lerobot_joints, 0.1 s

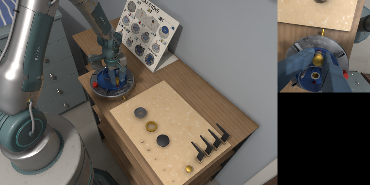R joints -16 35 122 1 23 -57, 465 126 101, 0 0 -100, -95 31 1, 24. Torso joints 247. Camera 70 -460 893, 43 45 -78, 72 -69 -1
{"j1.pos": -16.0, "j2.pos": 35.4, "j3.pos": 121.6, "j4.pos": 0.7, "j5.pos": 23.0, "j6.pos": -56.6, "grip.pos": 26, "t1.pos": 246.8}

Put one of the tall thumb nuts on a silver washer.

{"j1.pos": -16.1, "j2.pos": 35.6, "j3.pos": 121.6, "j4.pos": 0.8, "j5.pos": 22.9, "j6.pos": -56.7, "grip.pos": 20, "t1.pos": 246.8}
